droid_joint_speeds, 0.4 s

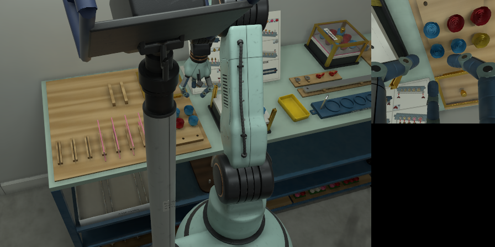R joints 8 20 109 1 43 -53, 441 -65 168, -1 0 -100, 72 69 -1, 47, tips 0 -31 146, 27 16 147, -27 16 147. Torso joints 272. Base. Camera -389 317 1030, 60 -26 -75, -32 -94 7

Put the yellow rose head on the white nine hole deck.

[-0.41, 0.21, -0.06, -0.08, -0.15, 0.47, 0.67, 0.000, 0.000, 0.000, 0.000, 0.000, 0.000, 0.000, 0.000, 0.000, 0.000, 0.000, 0.000, 0.000]
